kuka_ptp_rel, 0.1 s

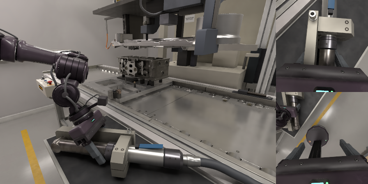R joints 163 35 -117 121 -78 58 168, 342 -132 344, 0 0 -100, 0 -100 0, 110. L joints 69 34 -79 108 -75 -43 143, 519 60 39, 50 -11 -86, -18 -98 1, 69. Torso joints 713. Camera 631 -294 357, -2 94 -33, 100 2 -1

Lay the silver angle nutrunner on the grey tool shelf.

L: PTP_REL {A1 -0.05, A2 0.10, A3 -0.01, A4 0.08, A5 0.06, A6 -0.03, A7 -0.05}
L: GRIP(58.9)
